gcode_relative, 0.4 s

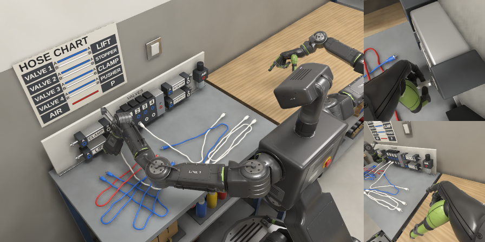R 366 -403 204, -17 65 -74, 97 26 0, 72, tips 15 -12 123, 15 105 124, 6 44 74, -10 40 66, -21 39 59. L 669 378 43, 36 -39 -85, 2 -91 42, 2, tips 17 -34 106, 19 -57 107, 7 -45 63, -10 -43 55, -22 -42 51. Base. Camera -284 783 1147, 55 -46 -70, -67 -74 -4

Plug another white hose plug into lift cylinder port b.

T1 G91 G1 X0.3 Y0.3 Z-0.1
T2 G91 G1 X4.1 Y-2.7 Z1.1 A-0.1 B-0.2 C3.6 S0.0
